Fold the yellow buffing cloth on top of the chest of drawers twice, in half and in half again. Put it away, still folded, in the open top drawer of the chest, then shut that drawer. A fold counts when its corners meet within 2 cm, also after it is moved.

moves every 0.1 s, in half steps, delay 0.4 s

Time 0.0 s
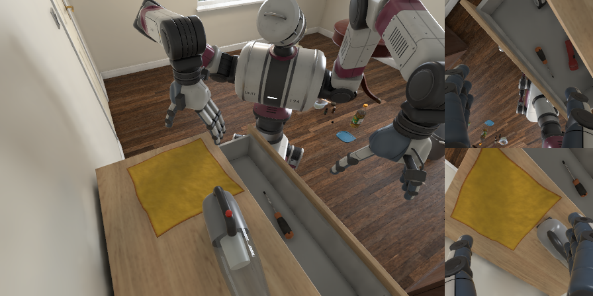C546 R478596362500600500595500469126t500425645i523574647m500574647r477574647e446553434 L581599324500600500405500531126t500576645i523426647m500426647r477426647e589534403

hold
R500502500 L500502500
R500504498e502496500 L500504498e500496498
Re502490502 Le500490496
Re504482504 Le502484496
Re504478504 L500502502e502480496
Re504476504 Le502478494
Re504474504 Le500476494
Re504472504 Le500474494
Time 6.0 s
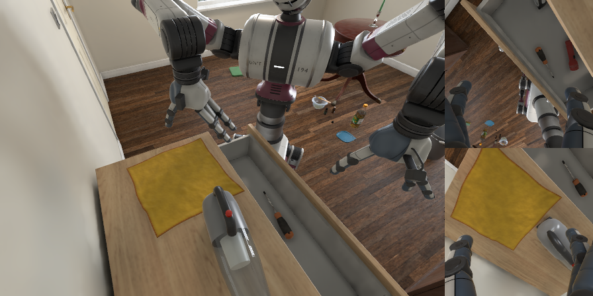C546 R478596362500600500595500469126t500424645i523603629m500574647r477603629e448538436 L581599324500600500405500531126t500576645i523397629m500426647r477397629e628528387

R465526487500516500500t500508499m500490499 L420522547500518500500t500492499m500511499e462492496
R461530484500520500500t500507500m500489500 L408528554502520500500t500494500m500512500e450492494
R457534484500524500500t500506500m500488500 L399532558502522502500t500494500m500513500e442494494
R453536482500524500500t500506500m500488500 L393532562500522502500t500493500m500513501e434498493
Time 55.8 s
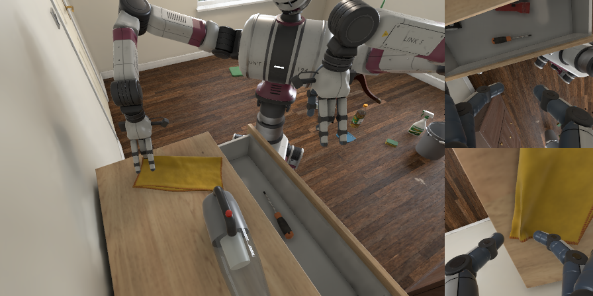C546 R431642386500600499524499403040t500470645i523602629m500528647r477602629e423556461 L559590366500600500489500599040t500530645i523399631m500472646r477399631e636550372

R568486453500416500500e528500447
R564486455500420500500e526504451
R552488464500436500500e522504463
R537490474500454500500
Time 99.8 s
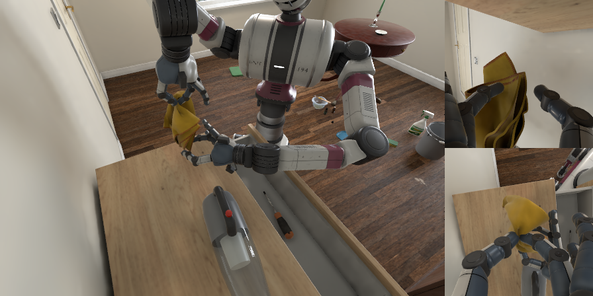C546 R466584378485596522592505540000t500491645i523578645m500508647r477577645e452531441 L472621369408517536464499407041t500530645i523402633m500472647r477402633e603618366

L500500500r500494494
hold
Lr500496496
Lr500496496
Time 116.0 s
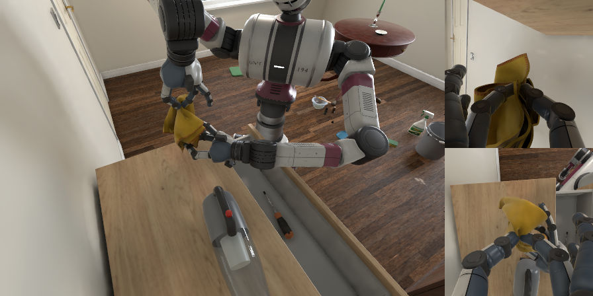C546 R470586375483596521587504549000t500491645i523578645m500508647r477577645e454531438 L473621373407517534468511406000t500509645i523423645m500493648r477422645e605617366

R535520465500470496500 L556494512536488490500
R536522463500468494500 L551490514541488488500
R538524464500468494500 L547486514543488488500
R538524464500468494500 L543484514544488490500
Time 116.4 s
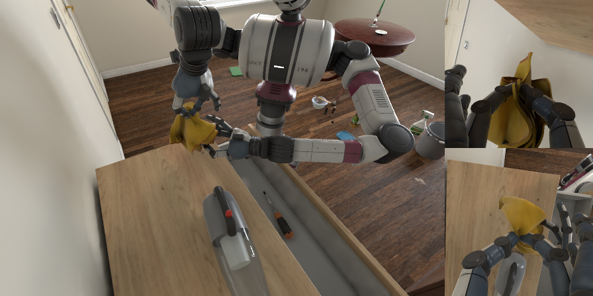C546 R476589369482596519575501566000t500491645i523578645m500508647r477577645e458533432 L485622375406517529477532408000t500509645i523423645m500493648r477422645e620613364

R535528471500468494500 L537486518546486490500
R529534483502470492500e503524478 L531490527547486488500
R516536503504478490500e484524491 L518496541540490490500
R505540520506488488500 L506504548532492493500
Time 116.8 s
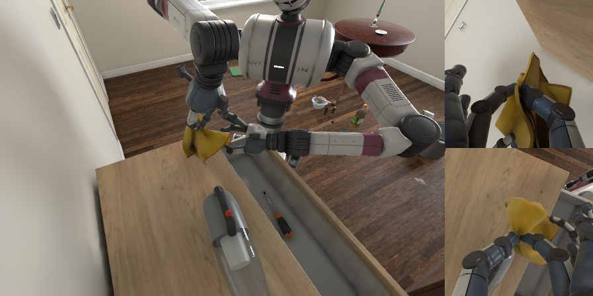C546 R484594361481597516558498581000t500491645i523578645m500508647r477577645e463537425 L497620378405517525489559420000t500509645i523423645m500493648r477422645e632604364

R499540534506494490500 L496510552526494495500
R494536538506496492500 L492510554522494495500
R490536540506496492500 L492512554520494495500
R490536540506498490500 L492514550518494495500
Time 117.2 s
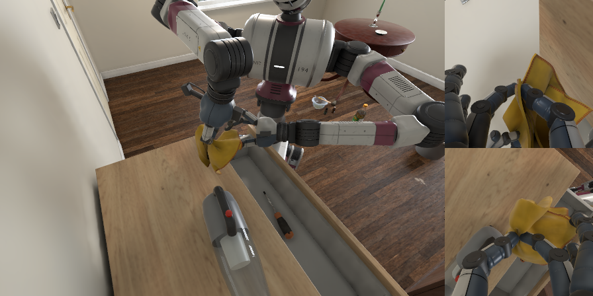C546 R490602358485598514539492592000t500491645i523578645m500508647r477577645e462542421 L504618385404517521503584445000t500509645i523423645m500493648r477422645e637593363

R490538540506500490500 L492518548516496497500
R490540538506500492500 L490520544516496497500
R490544538508502492500 L490522542514498497500
R489546536508504492500 L490524540512498497500
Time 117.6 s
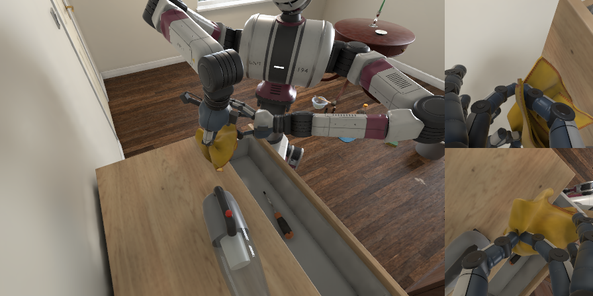C546 R489610366490598518535486593000t500491645i523578645m500508647r477577645e454544425 L502620396403517518508591460000t500508645i523423645m500493648r477422645e631588362

R487546535508504492500e465526513 L490526538512498495500
R489546536506504492500e465528513 L488526538512498495500
R489546536506504492500e469526513 L488526538512498497500
R489546536508504492500e473524513 L490526538512498497500
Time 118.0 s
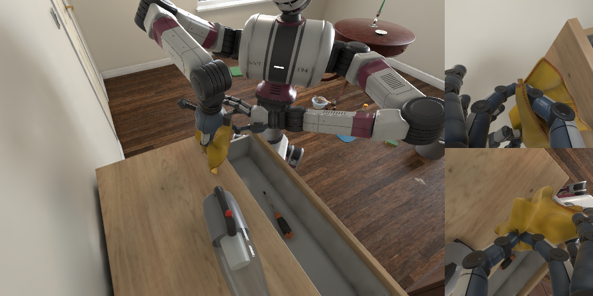C546 R487617374496597523535480592000t500491645i523578645m500508647r477577645e449547428 L501624404403517518511595470000t500508645i523423645m500493648r477422645e625590361

R489546534508504492500e473526513 L491526536510498496500
R489546534508504492500e473528513 L489526536510498496500
R489542532506504492500 L489524534510498496500
R489538528506504490500 L491520528510498496500
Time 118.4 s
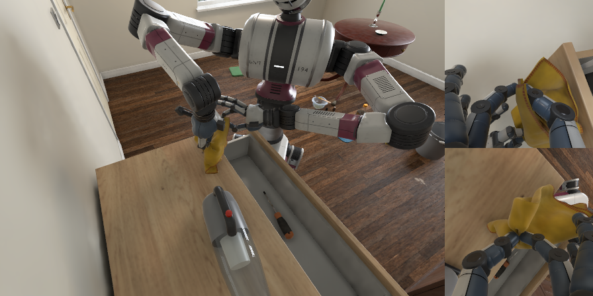C546 R485627382502596527536474589000t500491645i523578645m500508647r477577645e442552431 L498629413403519518515597479000t500508645i523423645m500493648r477422645e618594361

R491534526506506490500 L491518524510498498500
R489532524508508492500 L491516524510498498500
R491530522506508492500 L491514522508498498500
R491526520506506492500 L493512518508498498500
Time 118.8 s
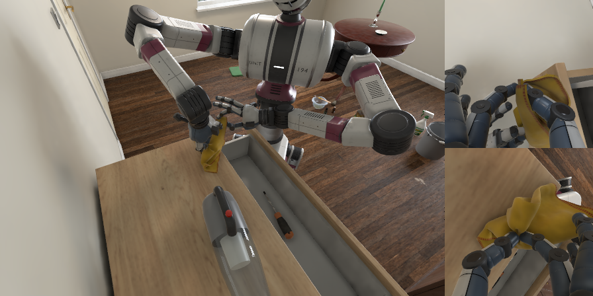C546 R483638390509594533537466586000t500491645i523578645m500508647r477577645e435559434 L496636421404520518518598488000t500508645i523423645m500493648r477422645e609601361

R496516512504504494500 L496508512
R498506504
hold
hold
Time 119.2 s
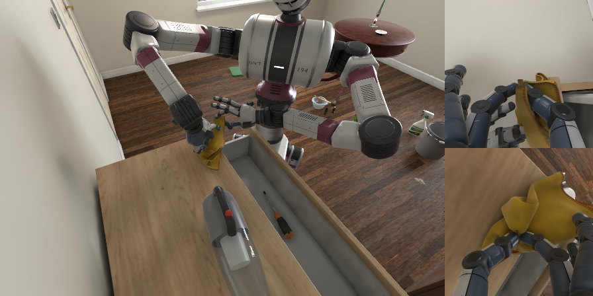C546 R481644394516592536539460583000t500491645i523578645m500508647r477577645e432562436 L494639425404520518520598494000t500508645i523423645m500493648r477422645e606605362

hold
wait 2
Rt500517490i500505497m500471481r500506498
Rt500492499i500516491m500501496r500513494
Rt500474500i500518489m500526499r500518489
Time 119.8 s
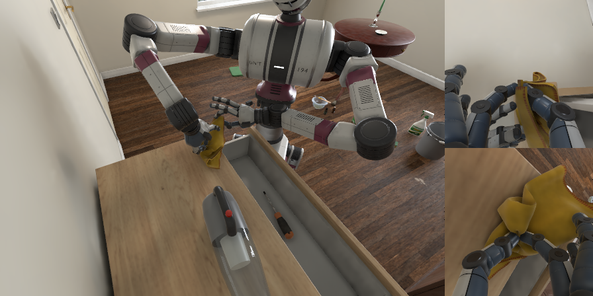C546 R480646396519591538540458581000t500491645i523578645m500508647r477577645e431564437 L494640427404520518520598496000t500508645i523423645m500493648r477422645e605607363

Rt500470501i500514491m500532500r500517488
Rt500474500i500510492r500513490
Rt500486500i500507494m500512500
Rt500494500i500505496r500504497
hold
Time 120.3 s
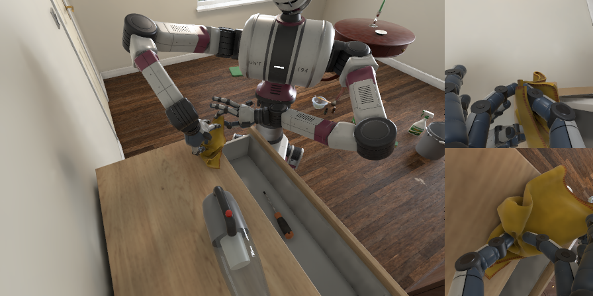C546 R480646396519591538540458581023t500479645i523593636m500519646r477592637e431564437 L494640427404520518520598496000t500508645i523423645m500493648r477422645e605607363

hold
hold
hold
R500498498
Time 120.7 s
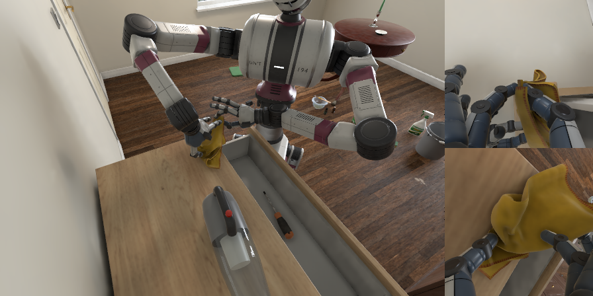C546 R480646396519591538540458581059t500461645i523602629m500538647r477603629e431564437 L494640427404520518520598496000t500508645i523423645m500493648r477422645e605607363

R496484492
R493466486
R491448480500500502500
R493438476498500504500
R503434474492500512500e516468497
R517434477487498521500
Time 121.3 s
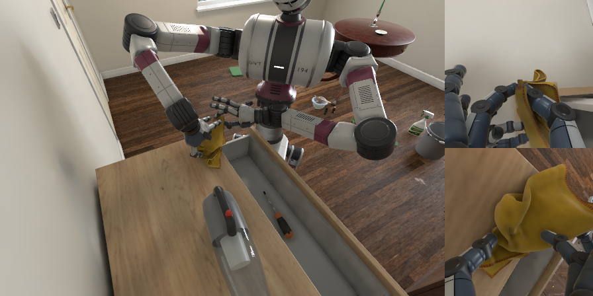C546 R480645395519591538540458581060t500461645i523602629m500538647r477603629e431564437 L494640427404520518520598496000t500508645i523423645m500493648r477422645e605607363

R531436481483498531500
R537440482479498535500
R535448485481498531500
R526458489485498525500
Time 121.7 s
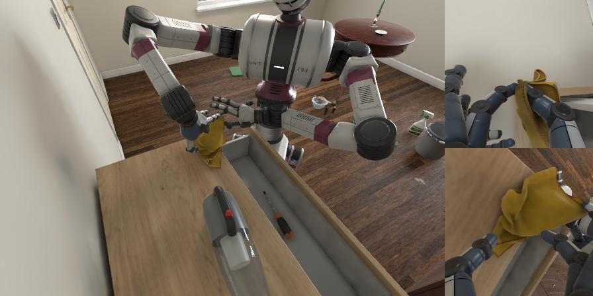C546 R479632390515592535541462583060t500461645i523602629m500538647r477603629e434558437 L494640427404520518520598496000t500508645i523423645m500493648r477422645e605607363

R514476493491500516500
hold
hold
hold
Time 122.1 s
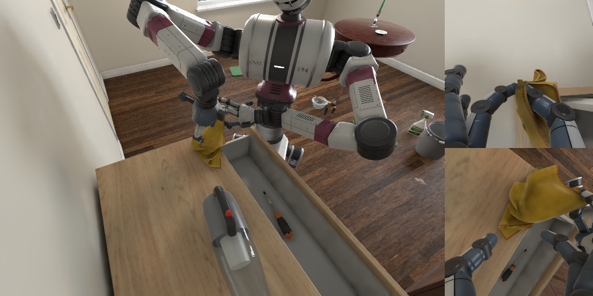C546 R486619386490597521547486587060t500461645i523602629m500538647r477603629e446542435 L494640427404520518520598496000t500508645i523423645m500493648r477422645e605607363

R478498497494500492500t500497500m500503500 L500490496506498498500
R454494492489500484500t500488500m500512500 L502476492514498497500
R428492489485502475500t500480500m500520500 L500464490520498497500
R416492487481502469500e421546571 L501458486522500495500e520478495
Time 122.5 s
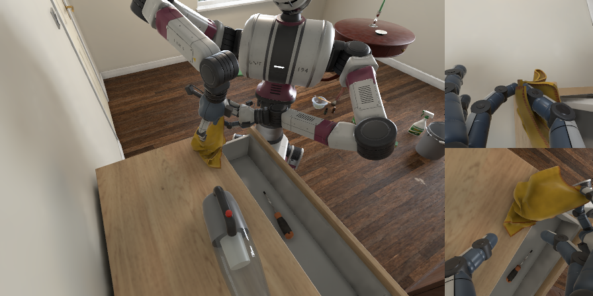C546 R487617385486597519547490588060t500461645i523602629m500538647r477603629e447541435 L494640427404520518520598496000t500508645i523423645m500493648r477422645e605607363

R411492484479502467500e423554575 L501454484524500495500e520472495
R411492484479504467500e435554571 L501452484528498495500e520468495
R410494490479504467500m500501500e445556572 L501446478532494493500e522468495
R416496496477502467500 L499438466538490494500e526466495
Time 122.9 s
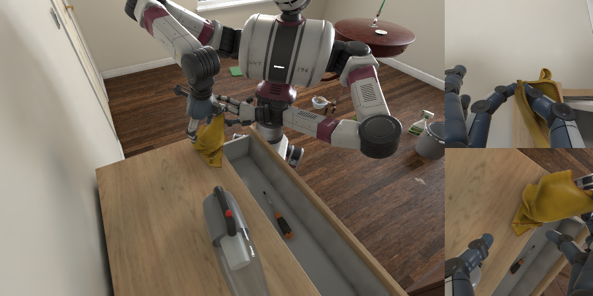C546 R478616383497599512547491588080t500451645i523602629m500549647r477603629e438544442 L494635425404521519522597505000t500508645i523423645m500493648r477422645e607604362

R432500505479502469500 L494432456544482494500e522468497
R449504514481502471500 L490430450548476494500
R461506520481502473500 L490432448550474494500
R465506521483502475500 L488432445550474494500
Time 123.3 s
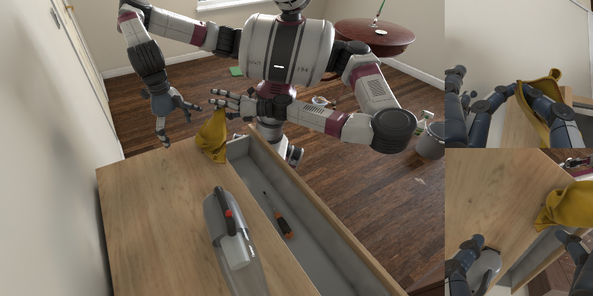C546 R460614380521598496547493588099t500441645i523602629m500558647r477603629e424556458 L494625421404521521526593525000t500508645i523423645m500493648r477422645e611597361

R467506523483500477500 L488432445548474492500
R469508521483500477500 L488430445548474492500
R471508521485502477500 L488430447546474494500e502456504
R473506519487502479500 L490430448544474494500e502454506
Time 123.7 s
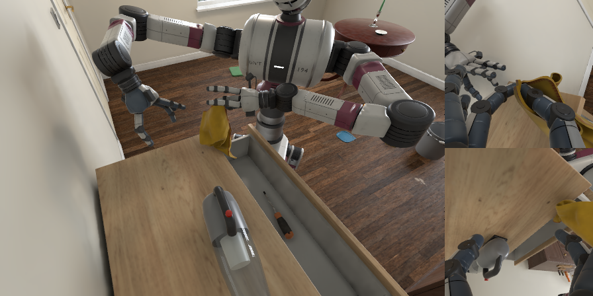C546 R448614382542589482547496588100t500440645i523602629m500558647r477603629e417567472 L492610411403520513524577560000t500508645i523423645m500493648r477422645e615590360

R479504513491500484500 L490426452540476496500e502444508
R486502509492500490500 L492422456532478495500e499436512
R494502506496500494500 L492422460526480497500e499436516
R498502502 L494420462522482497500e501438516
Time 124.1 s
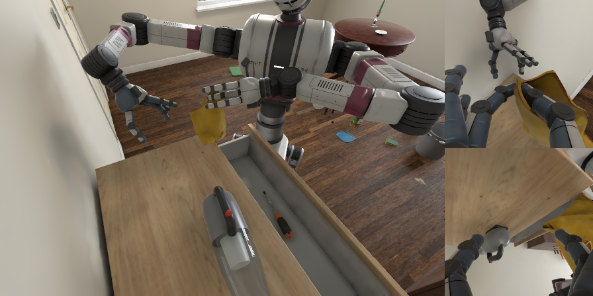C546 R442615387556578471547499588100t500440645i523602629m500558647r477603629e414575483 L490595399403523502513549586000t500508645i523423645m500493648r477422645e617579361

L494420464522482497500
L494418464520482497500
L494420464520482497500
L493422466520482499500e491456520
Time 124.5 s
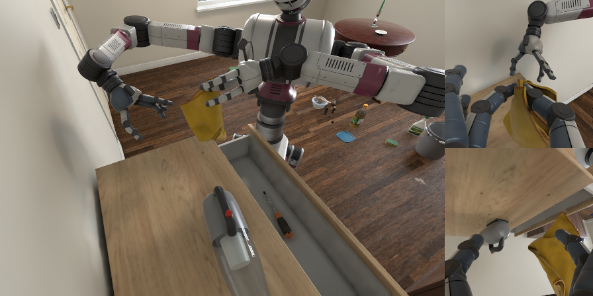C546 R438616389562570466547500588100t500440645i523602629m500558647r477603629e414578487 L488579389404527493500525597000t500508645i523423645m500493648r477422645e617566363

L495436472516486499500
L497452478512490499500
L499472488
hold
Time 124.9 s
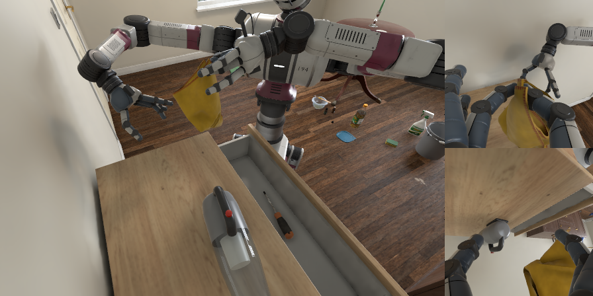C546 R438616389563570467547500588100t500440645i523602629m500558647r477603629e414578487 L486560380407532484486507599000t500508645i523423645m500493648r477422645e616551369

hold
hold
hold
L500500500
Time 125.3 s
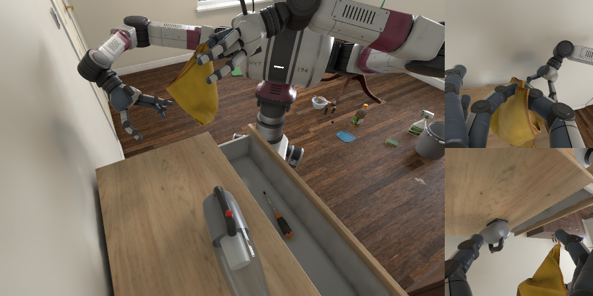C546 R438616389563570467547500588100t500440645i523602629m500558647r477603629e414578487 L486551376408534481480500598000t500508645i523423645m500493648r477422645e615548370

hold
L500500500502500500500
L500500500
hold
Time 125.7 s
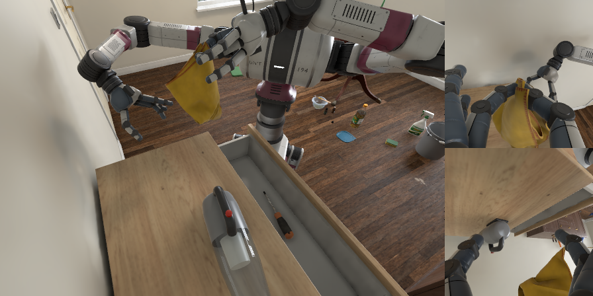C546 R438616389563570467547500588100t500440645i523602629m500558647r477603629e414578487 L486551376408534481480500598000t500508645i523423645m500493648r477422645e615548370

hold
hold
hold
hold
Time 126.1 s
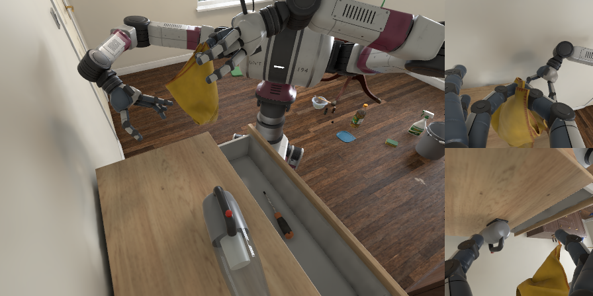C546 R438616389563570467547500588100t500440645i523602629m500558647r477603629e414578487 L486551376408534481480500598000t500508645i523423645m500493648r477422645e615548370

hold
hold
hold
hold
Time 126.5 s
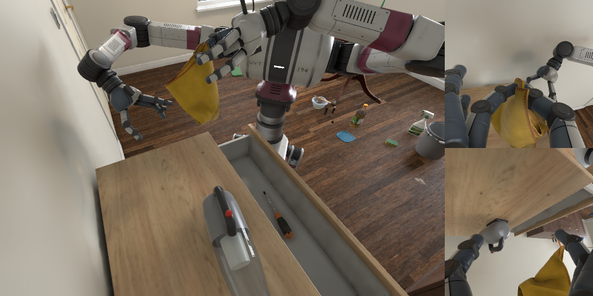C546 R438616389563570467547500588100t500440645i523602629m500558647r477603629e414578487 L486551376408534481480500598000t500508645i523423645m500493648r477422645e615548370

hold
hold
hold
hold
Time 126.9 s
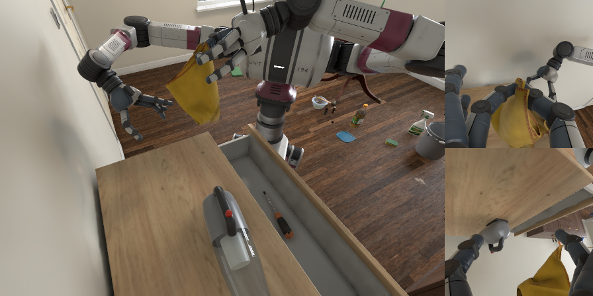C546 R438616389563570467547500588100t500440645i523602629m500558647r477603629e414578487 L486551376408534481480500598000t500508645i523423645m500493648r477422645e615548370

hold
hold
hold
hold
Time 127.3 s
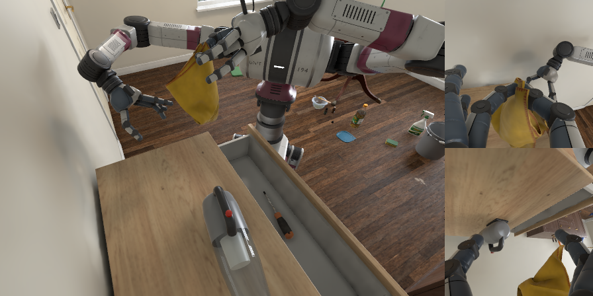C546 R438616389563570467547500588100t500440645i523602629m500558647r477603629e414578487 L486551376408534481480500598000t500508645i523423645m500493648r477422645e615548370

hold
hold
hold
hold
